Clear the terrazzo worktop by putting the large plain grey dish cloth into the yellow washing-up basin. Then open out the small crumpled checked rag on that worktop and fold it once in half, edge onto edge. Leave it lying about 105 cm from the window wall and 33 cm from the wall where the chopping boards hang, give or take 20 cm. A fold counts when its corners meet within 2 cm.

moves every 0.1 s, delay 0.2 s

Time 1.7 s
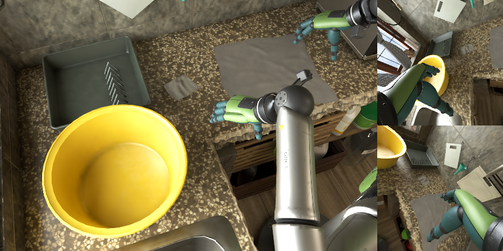C559 R591673415501600500421500561096t515488623i521606624m504606625r487607622l472604602e677653446 L531678355500600500579499439096t515512623i521394624m504394625r487393622l472396602e544644255

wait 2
L498500498
L495500496501498500500
L493499493502497499500
L490499491502497498500e501510491
L487500488503496498500e502512489
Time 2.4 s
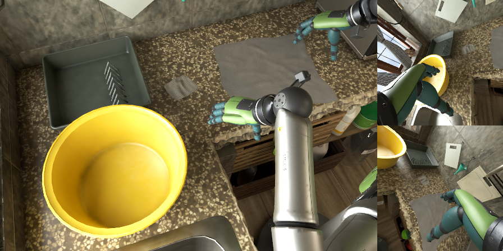C559 R591673415501600500421500561096t515488623i521606624m504606625r487607622l472604602e677653446 L529678353501600501581500441096t515512623i521394624m504394625r487393622l472396602e543647254

L486502487504495498500e500516488
L485503486504495498500e499520488
L484504485504495497500e498523489
L484506486504495496500e497526490
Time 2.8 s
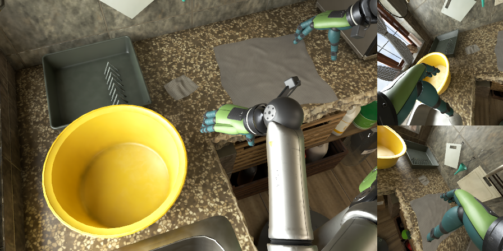C559 R591673415501600500421500561096t515488623i521606624m504606625r487607622l472604602e677653446 L523679348504600507584500446096t515512623i521394624m504394625r487393622l472396602e543654249

L484508488504495496500e495529492
L485511491504496495500e494530495
L487512494504497495500e493531498
L489513498504499495500e491532502
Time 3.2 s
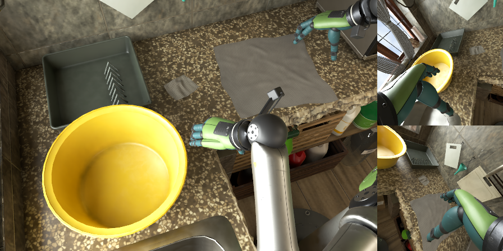C559 R591673415501600500421500561096t515488623i521606624m504606625r487607622l472604602e677653446 L517682344510599514588497452096t515512623i521394624m504394625r487393622l472396602e541666245

L491515503504500495500e489533507
L494515509503501495500e487530512
L496513514502503496500e485528518
L499512519501504496500e484526523
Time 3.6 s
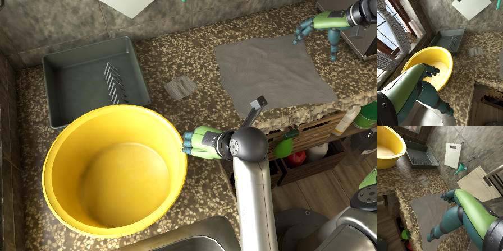C559 R591673415501600500421500561096t515488623i521606624m504606625r487607622l472604602e677653446 L513688345518596520587494452096t515512623i521394624m504394625r487393622l472396602e536680248

L502509524501505498500e483522527
L505507528500506499500e484517530
L507504531499507500500e484512533
L509500532499507501500e485506535
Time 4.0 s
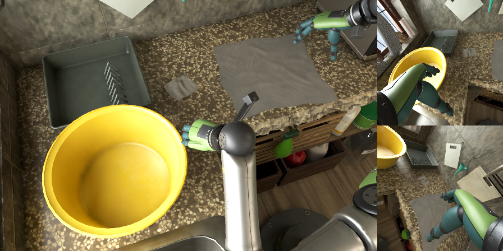C559 R591673415501600501421500561096t515488623i521606624m504606625r487607622l472604602e677653446 L514692355523595519583490445096t515512623i521394624m504394625r487393622l472396602e529690260

L511497532498507502500e486501535
L513494532497508504500e488496536
L514493531497508505500e490491534
L514491529497507506500e492488532
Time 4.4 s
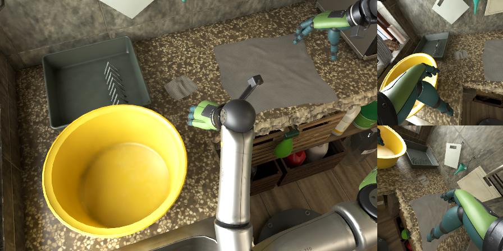C559 R591673415501600501421500561096t515488623i521606624m504606625r487607622l472604602e677653446 L519691369522597513577491436096t515512623i521394624m504394625r487393622l472396602e523691276

L514490525496506507500e494486530
L514489522496505507500e495484527
L513489520497505507500e497483525
L511489518497504507500e498484521
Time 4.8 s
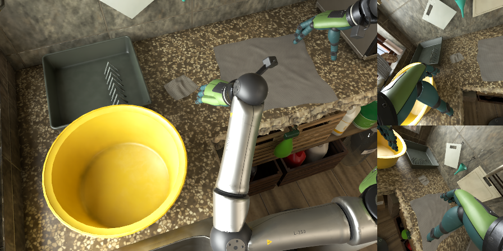C559 R591673415501600500421500561096t515488623i521606624m504606625r487607622l472604602e677653446 L525687380513599506571495430096t515512623i521394624m504394625r487393622l472396602e521685289

L510490514497503507500e499485518
L509491512498502506500e500487515
L506493509498502504500e501489511
L504495506499501503500e501492507
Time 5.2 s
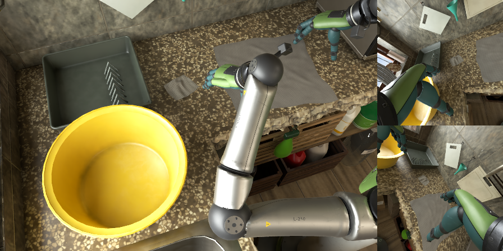C559 R591673415501600500421500561096t515488623i521606624m504606625r487607622l472604602e677653446 L529683386503600501568499427096t515512623i521394624m504394625r487393622l472396602e520678297

L503497503499501502500e500495504
hold
L500500501
hold
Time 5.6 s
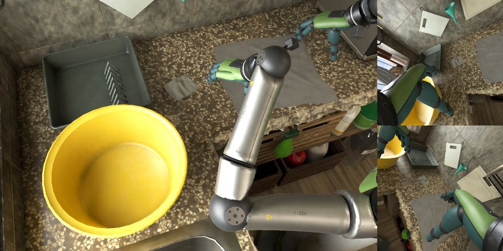C559 R591673415501600500421500561096t515488623i521606624m504606625r487607622l472604602e677653446 L530681388500600500567500426096t515512623i521394624m504394625r487393622l472396602e521675299

L500500500
Lr500501500
R505501503500499500500 L503503504t500494501i500506501m500506500r500506500l500504502
R512504509501498501500 L508506511500502500500t500489501i500511501m500512500r500512500l500509504
R522507517501496502500 L515511522500504500500t500488501i500512501m500512500r500512500
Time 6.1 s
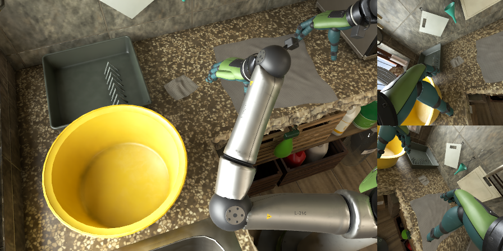C559 R591673415501600500421500561096t515488623i521606624m504606625r487607622l472604602e678653446 L530681388500600500567500426096t515512623i521395624m504394625r487394622l472396602e521676300

R530509524501494503500 L521516531500505501500t500487500i500512500m500512500r500512500
R536510528501494504500 L525519536500506501500t500494501i500502500m500501500r500506500l501505503
R540512530501493504500 L527521538500507500500t501479500i500510500m500506500r500505500l501506503
R541512530502493503500e561525503 L527522539501507500500t500498500i500503500e505505534
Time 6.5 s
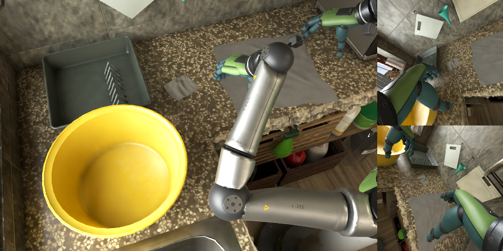C559 R601676423497600502417497555096t515488623i521606624m504606625r487607622l472604602e695662451 L537687398500600500562500422072t515497624i521410626m504409625r488409622l472405606e521677311

R540512530502493503500e560523497 L527521539501506500500t500488499i500507500r500502500e507504533
R540512530502493503500e559524492 L526521538500506500500t499507499i500498500
R540514530501493503500 L526522538500506500500
R540517530501493503500 L527523539501506500500
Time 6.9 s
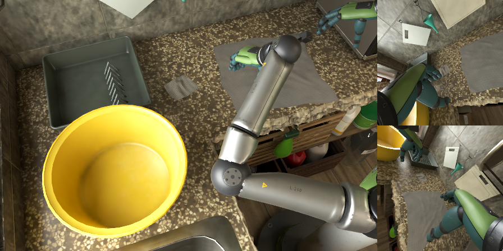C559 R618681436491600503412491546096t515488623i521606624m504606625r487607622l472604602e721673450 L549696415500600500554500416057t515486625i521416626m504413625r488412622l473410609e524680326

R539520529501493503500 L527525538501506500500
R537523528502492503500 L526526537500506500500
R536526527502491504500 L525527536500507500500
R535530526502491504500 L525528536501507500500e517510528
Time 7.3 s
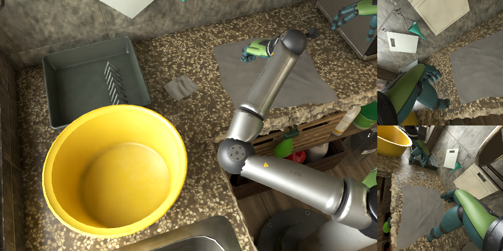C559 R635689448486599504408486536096t515488623i521606624m504606625r487607622l472604602e744682441 L561706431500600500546500411065t515492624i521413626m504413625r488412622l473410609e531684341

R532533524502491504500 L524530535501507500500
R529534522502491504500 L522531534501507500500
R527533521502492504500 L522534533500507500500
R521527516501494503500 L521535531500507500500
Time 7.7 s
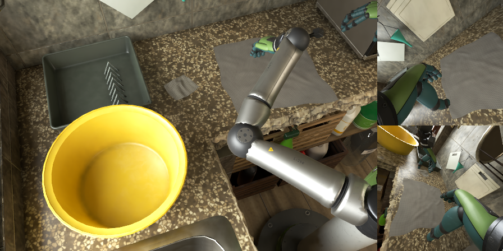C559 R650702459479598504405479522096t515488623i521606624m504606625r487607622l472604602e762685426 L572719447500600500536500407065t515493624i521413626m504413625r488412622l473410609e539690353

R516520512501496502500 L521538530501507500500
R509512507501497501500 L520536529501506500500
L519533527501505500500e522512519
L516528523501504500500
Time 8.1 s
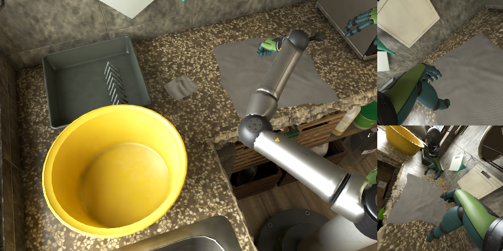C559 R658713465474597504404474514096t515488623i521606624m504606625r487607622l472604602e766684421 L582735460500600500526500404065t515493624i521413626m504413625r488412622l473410609e548698362

R500500500 L510520516501503500500
L505511508500502500500
L502505503
hold
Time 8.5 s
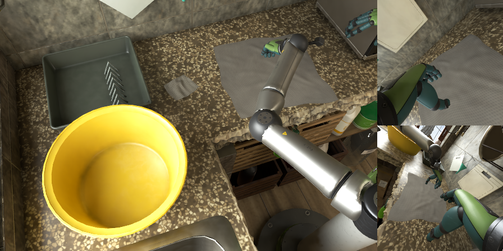C559 R658713465474597504404474513096t515488623i521606624m504606625r487607622l472604602e766684421 L588745468500600500521500402065t515493624i521413626m504413625r488412622l473410609e555701367

L500500500501500500500
hold
hold
L499505501
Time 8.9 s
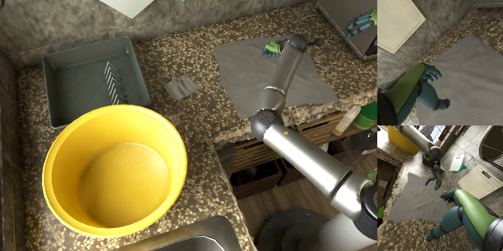C559 R658713465474597504404474514096t515488623i521606624m504606625r487607622l472604602e766684421 L588746469500600500520500402065t515493624i521413626m504413625r488412622l473410609e555701367

L499513502
L499523503
L500530505
L499532505
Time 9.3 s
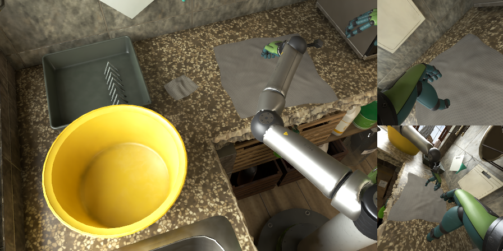C559 R658713465474597504404474514096t515488623i521606624m504606625r487607622l472604602e766684421 L588749470500600500520500402065t515493624i521413626m504413625r488412622l473410609e556704367

L499526504
L500518502
L500513500
L500510500
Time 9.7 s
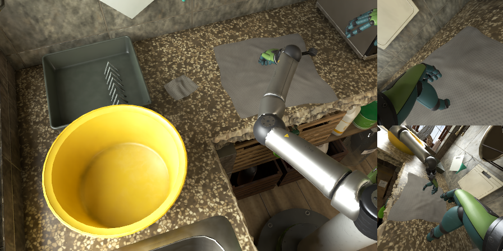C559 R658713465474597504404474514096t515488623i521606624m504606625r487607622l472604602e766684421 L588761471500600500520500402065t515493624i521413626m504413625r488412622l473410609e559710368

L499510500e501501501
L500510500
L500509500
L500507500
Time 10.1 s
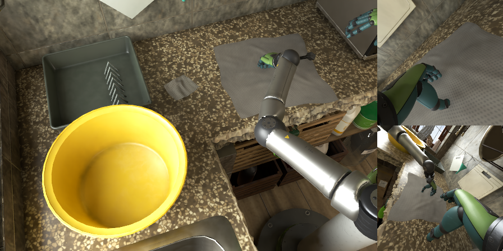C559 R658713465474597504404474514096t515488623i521606624m504606625r487607622l472604602e766684421 L587766471500600500520500402065t515493624i521413626m504413625r488412622l473410609e560711368

hold
hold
L500505499t501498501m500500501
Lt501494500i500504499m500505500r500505500l500504500
